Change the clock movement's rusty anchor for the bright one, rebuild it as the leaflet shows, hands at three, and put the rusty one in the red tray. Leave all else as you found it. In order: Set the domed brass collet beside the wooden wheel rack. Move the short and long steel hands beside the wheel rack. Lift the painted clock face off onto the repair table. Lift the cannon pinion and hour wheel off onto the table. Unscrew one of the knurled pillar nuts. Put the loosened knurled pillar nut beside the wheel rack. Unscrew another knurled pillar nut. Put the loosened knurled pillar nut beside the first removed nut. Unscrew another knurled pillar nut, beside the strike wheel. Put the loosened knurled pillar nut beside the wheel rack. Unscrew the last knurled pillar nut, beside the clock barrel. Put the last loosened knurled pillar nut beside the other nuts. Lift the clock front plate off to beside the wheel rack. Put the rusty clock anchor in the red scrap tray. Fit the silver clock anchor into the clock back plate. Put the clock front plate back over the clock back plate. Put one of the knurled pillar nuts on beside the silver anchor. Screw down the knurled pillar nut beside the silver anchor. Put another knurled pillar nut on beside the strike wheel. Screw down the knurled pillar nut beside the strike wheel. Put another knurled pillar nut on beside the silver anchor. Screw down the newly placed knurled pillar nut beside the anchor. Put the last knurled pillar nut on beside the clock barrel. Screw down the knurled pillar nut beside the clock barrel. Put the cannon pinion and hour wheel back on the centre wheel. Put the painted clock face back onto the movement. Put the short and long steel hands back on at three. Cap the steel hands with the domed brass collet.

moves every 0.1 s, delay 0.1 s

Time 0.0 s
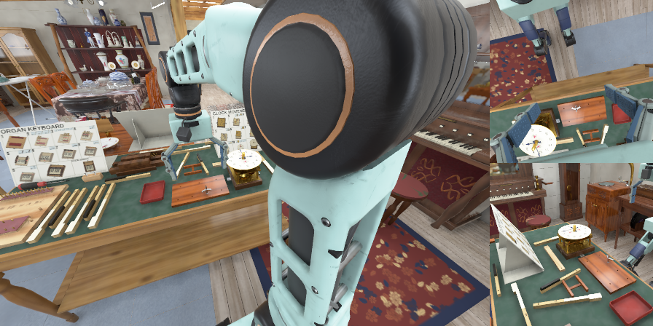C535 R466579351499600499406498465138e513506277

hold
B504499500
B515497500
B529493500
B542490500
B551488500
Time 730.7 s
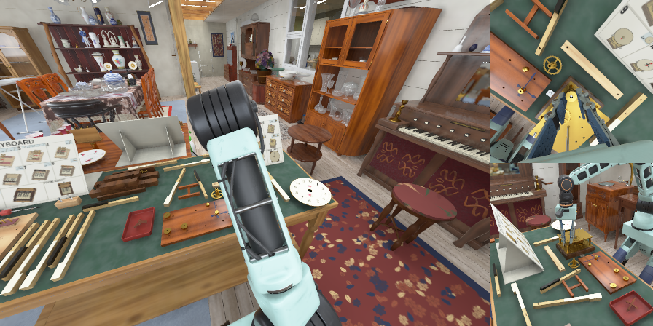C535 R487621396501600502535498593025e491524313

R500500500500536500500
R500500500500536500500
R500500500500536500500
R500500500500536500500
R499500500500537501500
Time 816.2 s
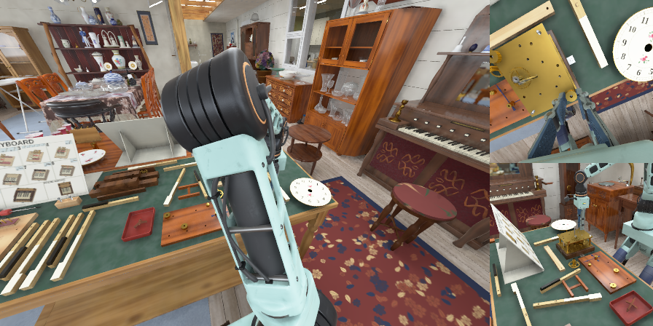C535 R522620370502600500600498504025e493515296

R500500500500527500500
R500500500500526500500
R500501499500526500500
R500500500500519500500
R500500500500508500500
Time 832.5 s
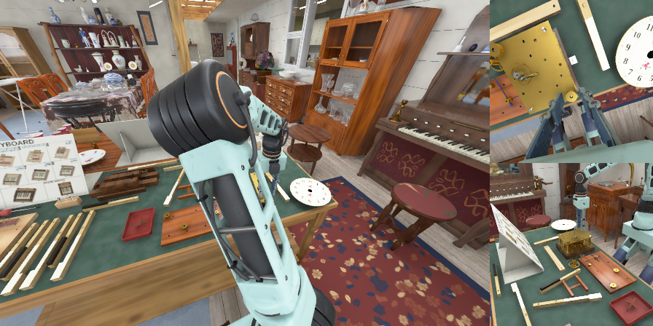C535 R522621370501600500598499519039e487518298

R500500500500470500500
R500500500500470500500
R500500499500470500500
R500500500500470500500
R500500500500470500500
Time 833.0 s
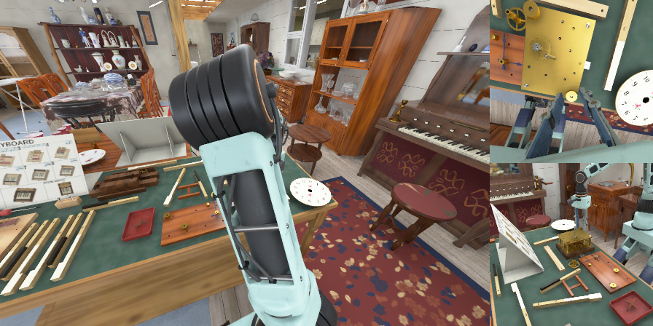C535 R522621370501600501567499574039e495514296

R500500500500470500500
R500500500500470500500
R500500500500470500500
R500500500500470500500
R500500500500470500500
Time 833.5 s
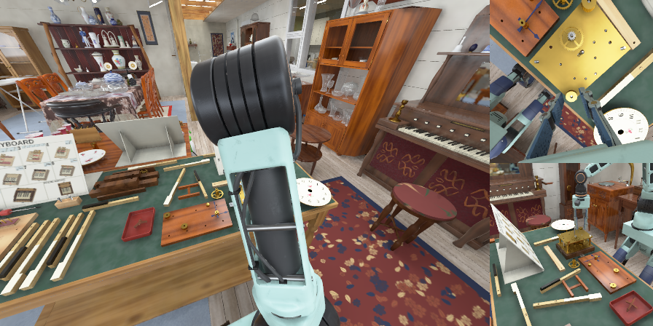C535 R523621370500600501515499599039e500512295

R500500500500470501500
R500500500500470501500
R500500500500471500500
R500500500500470500500
R500500500500470500500
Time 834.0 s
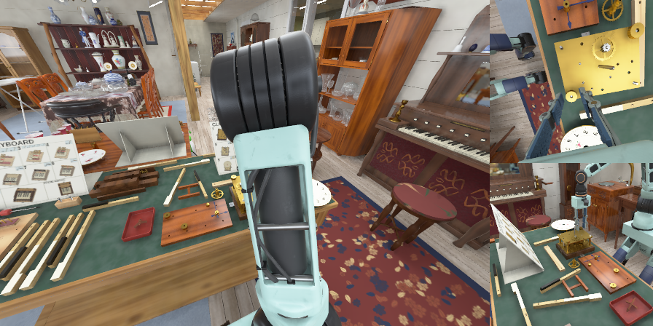C535 R523621370499600501459498591039e505511295

R500500500500470500500
R500500500500470500500
R500500500500470500500
R500500501500477500500
R500500501500489500500
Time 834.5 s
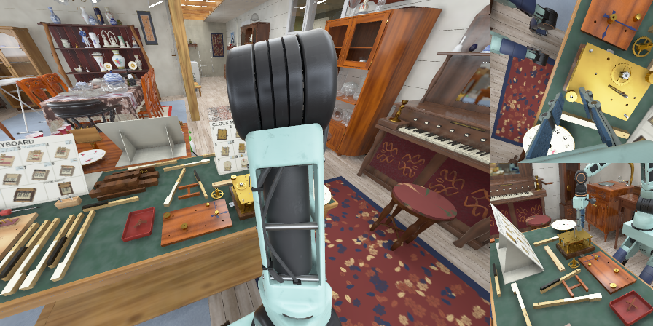C535 R523621370499600501418498558039e508510295

R500500500
hold
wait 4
R500500500500500500461
hold
hold
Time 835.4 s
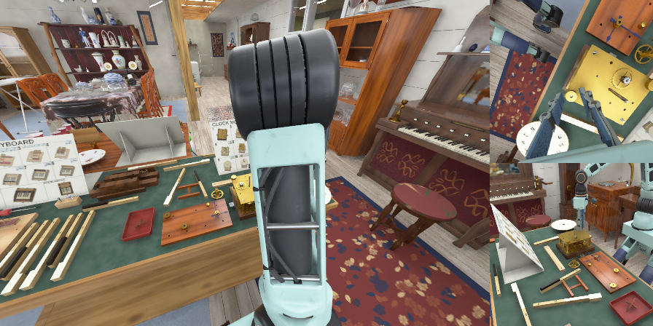C535 R523621371498600501413498550039e508510295

hold
hold
hold
hold
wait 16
R500500500500504500500
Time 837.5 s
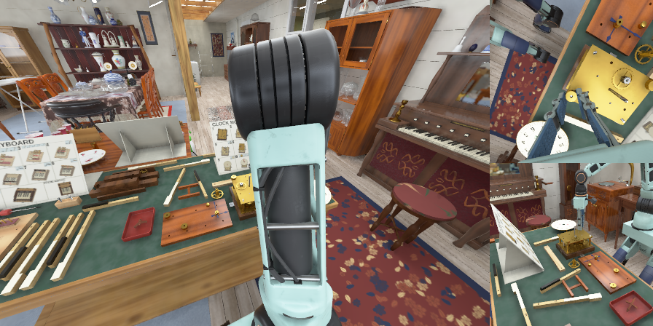C535 R524621371499600501413498550025e508510295

R500500500500510500500
R500500500500514500500
R500500500500515500500
R500500500500515500500
R500500500500515500500
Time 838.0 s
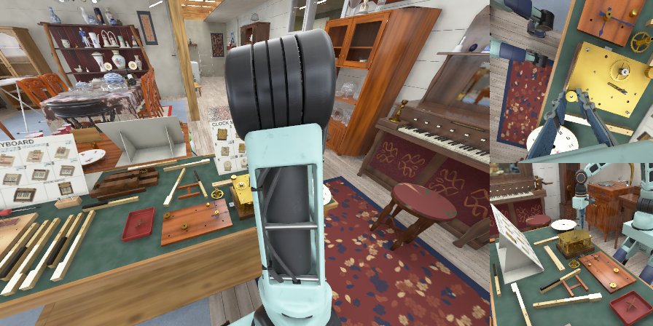C535 R523621370499600501424498565025e508511295

R500500500500515500500
R500500500500515500500
R500500500500515500500
R500500500500515500500
R500500500500515500500
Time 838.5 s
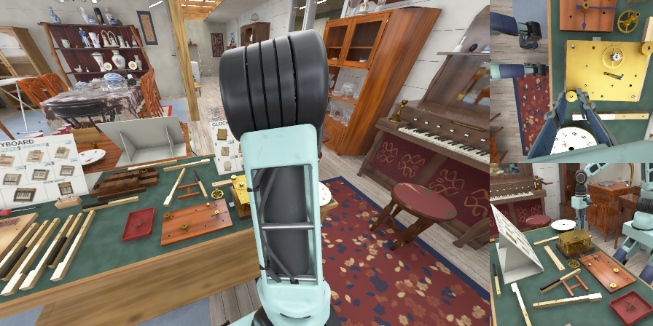C535 R523621370499600501444498583025e506511295

R500500500500515500500
R500500500500515500500
R500500500500515500500
R500500500500515500500
R500500500500515500500
